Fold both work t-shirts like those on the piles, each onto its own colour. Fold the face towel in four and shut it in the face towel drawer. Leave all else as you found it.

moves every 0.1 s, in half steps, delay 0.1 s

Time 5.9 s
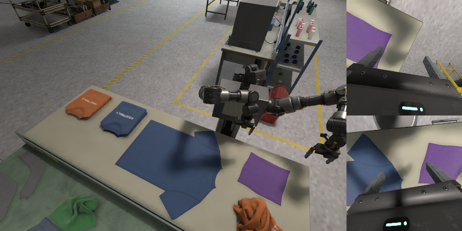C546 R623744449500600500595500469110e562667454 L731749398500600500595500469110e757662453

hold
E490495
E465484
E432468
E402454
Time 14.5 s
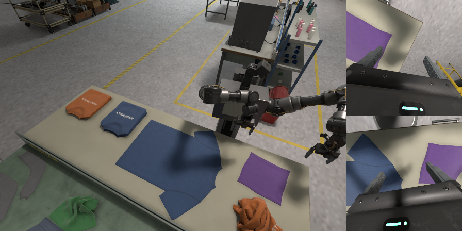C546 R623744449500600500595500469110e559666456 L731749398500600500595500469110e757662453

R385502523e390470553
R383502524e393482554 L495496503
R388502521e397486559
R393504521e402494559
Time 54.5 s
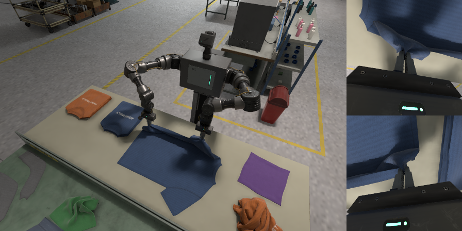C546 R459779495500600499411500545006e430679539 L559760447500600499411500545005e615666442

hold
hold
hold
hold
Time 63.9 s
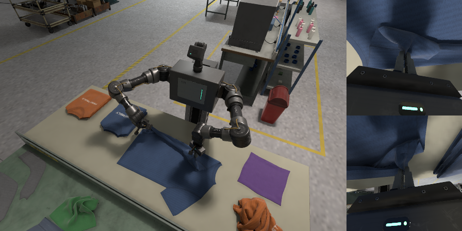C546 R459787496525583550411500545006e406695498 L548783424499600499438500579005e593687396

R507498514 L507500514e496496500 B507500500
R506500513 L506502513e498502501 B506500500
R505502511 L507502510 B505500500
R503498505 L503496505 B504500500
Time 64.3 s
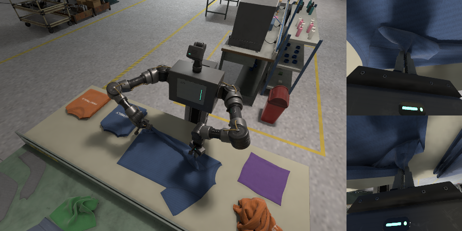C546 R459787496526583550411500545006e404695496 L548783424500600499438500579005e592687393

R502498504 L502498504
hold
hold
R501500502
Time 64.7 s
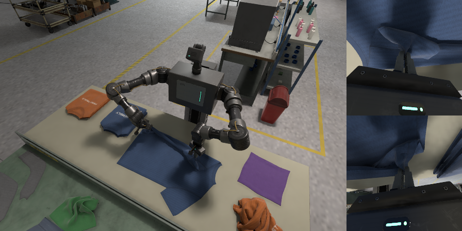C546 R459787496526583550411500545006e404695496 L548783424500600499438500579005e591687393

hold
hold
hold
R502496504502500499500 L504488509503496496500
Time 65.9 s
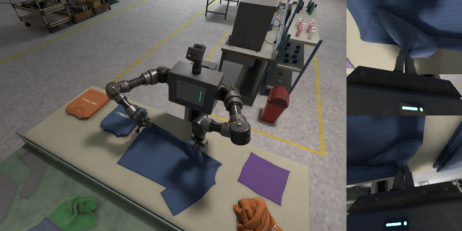C546 R462784502528578556411500545006e403696498 L556768439517597520425499567005e591677394

R516500532505500497500 L535482570525482479500e502506499
R517504534504500498500 L537486571528484480500e506518499
R517506534504500498500 L539490570528486480500
R515506530504500498500 L535492557523488484500
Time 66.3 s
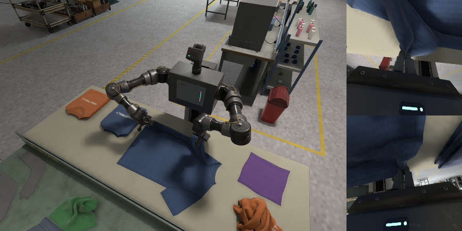C546 R465784509530575559411500545006e402698499 L564764455528587541417500556005e592680394

R512506523 L525496541517492489500
R506504513 L513496522511496495500
hold
hold
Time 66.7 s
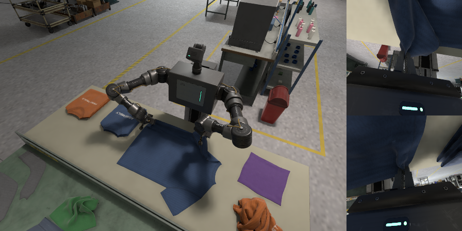C546 R467785512530575559411500545006e402700500 L567763460530582549415500553005e594683393

hold
hold
E500502
E500515
E500531
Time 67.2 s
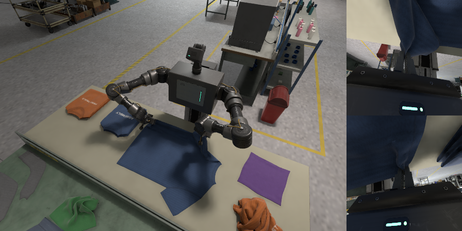C546 R467785512530574559411500545006e402700500 L567763460530582549415499553005e594683393

E500537
E500528
hold
hold
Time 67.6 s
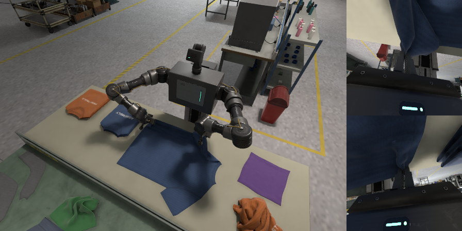C546 R467785512530574559411500545006e402700500 L567763460530582549415499553005e594683393

hold
hold
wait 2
L506500517505500497500
L510500533511498495500
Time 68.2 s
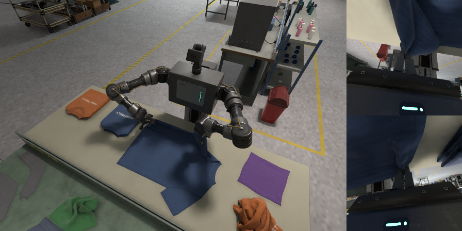C546 R467785512530574559411500545006e402700500 L568763461531581550415499553005e594683393

L512500543514498493500
L515500544513500491500
L515500544516500492500
L511500541514500493500
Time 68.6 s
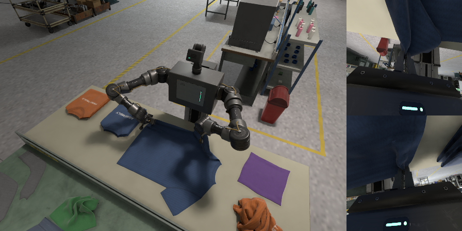C546 R467785512530574559411500545006e402700500 L571764471535573559415498552005e592689393

L506500526509500496500
hold
hold
hold
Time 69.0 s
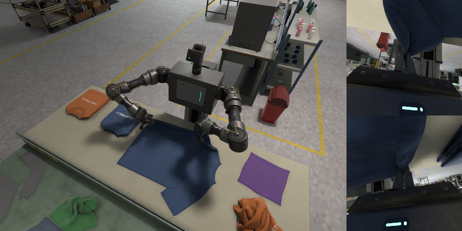C546 R467785512530574559411500545006e402700500 L571764473536571560415498553005e591692393

hold
hold
hold
hold
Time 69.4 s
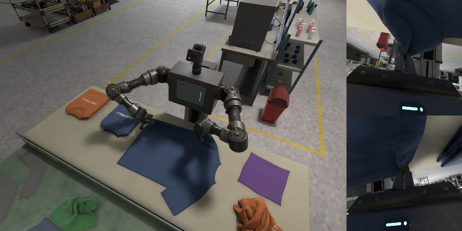C546 R467785512530574559411500545006e402700500 L571764473536571560415498553005e591692393

hold
hold
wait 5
R498500496502500499500 L496500491502500499500
R496500493 L490500480
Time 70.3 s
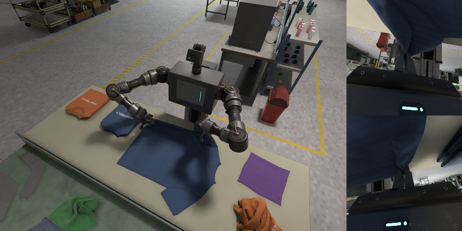C546 R467785512531574560411500545006e402700500 L571764473536571561415498553005e591692393

R495500489504500498500 L485502465501502497500e496484500
R493498486505500497500 L481502453501504497500e492480502
R489500483505500497500 L479502448503504496500e488480504
R489500483505500497500 L476500447504504498500
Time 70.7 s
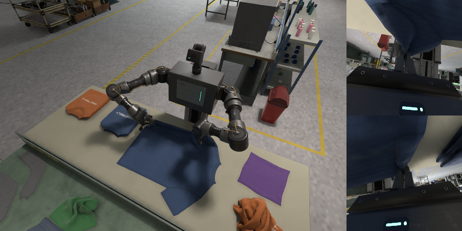C546 R465785509532572562411500546006e403700498 L567764464538569561416499554005e590688393

R491502482505500497500 L476500447501506497500
R493502481 L479502448501508497500
R490502480504500498500 L479504448502508499500
R490502480504500498500 L479506448502508499500
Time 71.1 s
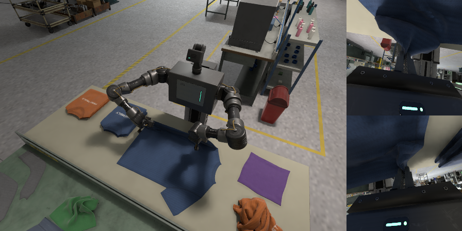C546 R463785505533569564411500546006e404700496 L563764454542568560418499558005e586685394

R490502480504498498500 L481508449500510500500
R489502483504498498500 L483512448500512500500e450476516
R489504483504500498500 L484518450502512499500e444470517
R490504485504500498500 L482524451502514499500e436482520
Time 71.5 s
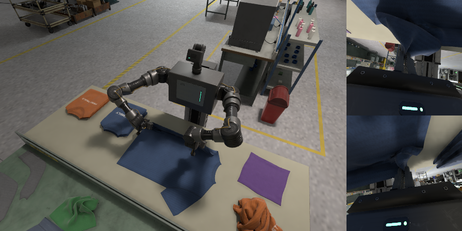C546 R461785502533567566411500545006e406700493 L559766444546567558422499563005e577681396

R488506486 L484528454502514499500
R488506484502500499500 L484532454502514499500
R489506483502500499500 L485534456502512499500
R490508485503500501500 L481534458500512500500
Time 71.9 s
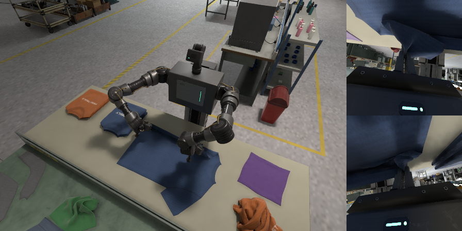C546 R459787499534566567411501545006e408700491 L556772435552566555428498570005e565682400

R491508487503500501500 L482536460500512500500
R491508487502500499500 L484536463500510500500
R494506487 L488532470500508500500
R496504491 L490526480498506501500
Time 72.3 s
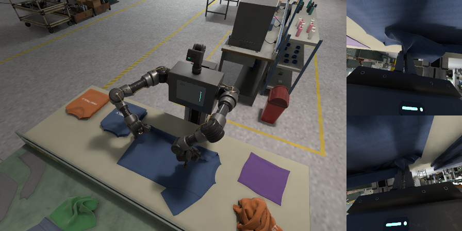C546 R457788495535565568411500545006e410701488 L552780426556565552434497575005e555687405

L496516491
hold
hold
hold
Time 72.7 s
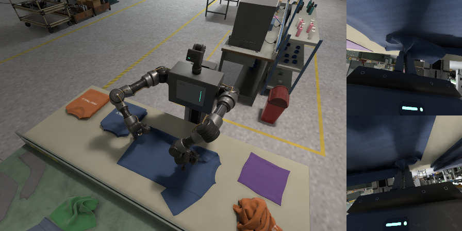C546 R457789495535565568411500545006e410701488 L551782425556566550435498576005e553688406

hold
R493502490 L494512487
R488504481 L488522477
R487506478 L486530471
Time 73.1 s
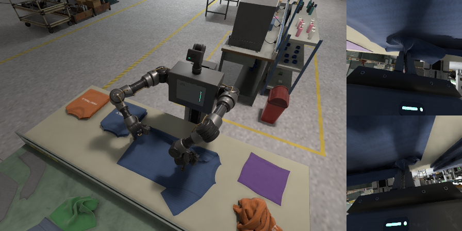C546 R456789493535565568411500545006e411701487 L550784423556566551435497576005e550690407

R488506481 L486528471
R492502488 L491520482
hold
L502500499
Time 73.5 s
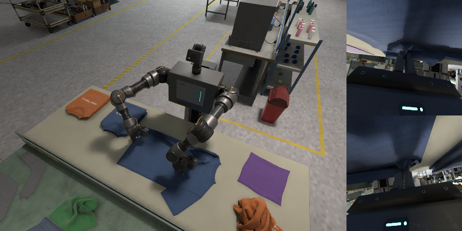C546 R454790490535565568411500545006e412701485 L548788419556565551435497576005e546695410

R501500502
hold
hold
hold
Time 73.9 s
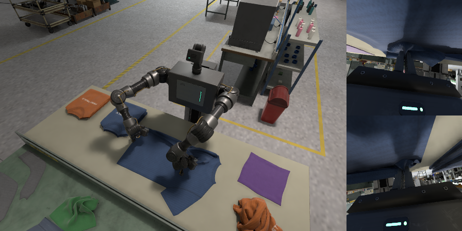C546 R454790490535565568411500545006e412701485 L548788419556566550435498576005e546695410

R498500501502500499506 L500500500500500500506
R496500502502500499518 L500500500500500500518
R495500503
R493500504500500500524 L500500500500500500529
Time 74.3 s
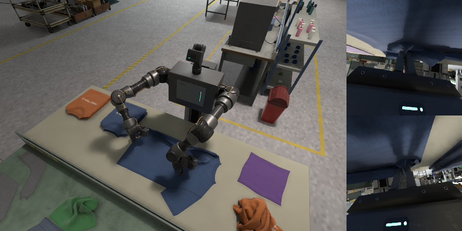C546 R454790491535564568411500545024e412701485 L548788419556566551435497576020e546695410

R493500504
R496500504
R497500504
hold
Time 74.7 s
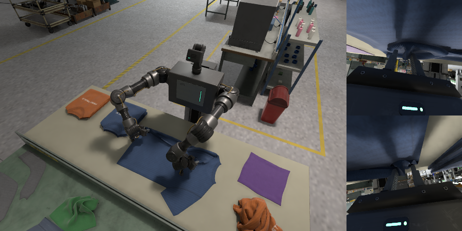C546 R453790491535564568411500545035e412701486 L548788419556566551435497576034e546695410

hold
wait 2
R495498489498500501504 L496500488498500501505
R488500475495500503500e509484487 L487500473496500504500
R479502457491500504500e514480479 L477502458492500511500
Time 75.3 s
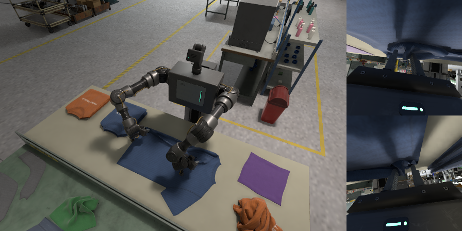C546 R452790490535565568411501545035e413700485 L548788418556566550435498576034e546696410

R471504445487500509505e513482482 L472504447487500515504e505502497
R464496442481500512500 L473498442483498520500e525484483
R462488445477500512503 L481490443479496521500e543460470
R463476452471500514500 L491478446475492521500
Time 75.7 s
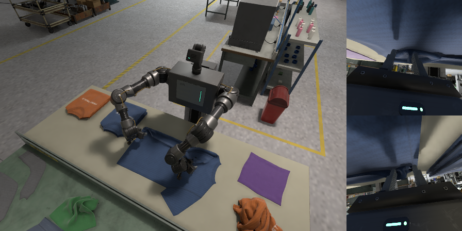C546 R445790479531573561411500545046e414695483 L542788407547576544434497575043e550693408

R464466458470500515500 L498470452474490520504
R466458463470500515500 L504464458473488518500
R465452466470500515503 L507458461473486518500
R466448472468500516500 L512452465475484517500
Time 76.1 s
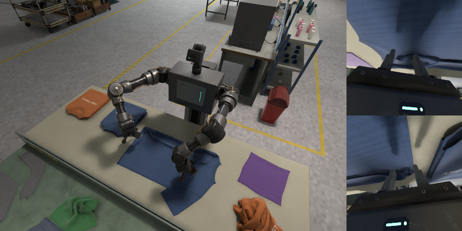C546 R438783471523587544411500545049e408685490 L542782398534589532429502571047e565682400

R468448476470500515500 L516450470477482516503
R477454485475500512500 L514458479480484514500
R484466490480500510500 L513470485486488512500
R491484495489500505500 L507486492
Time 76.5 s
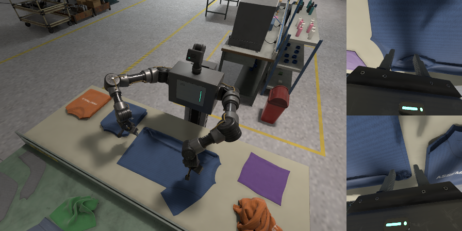C546 R432773467513596526411500545049e403676500 L545773392521596520421504562050e581673397

R495496498496500502504 L503496496
L498500501500500500500
hold
R500498500500500500497
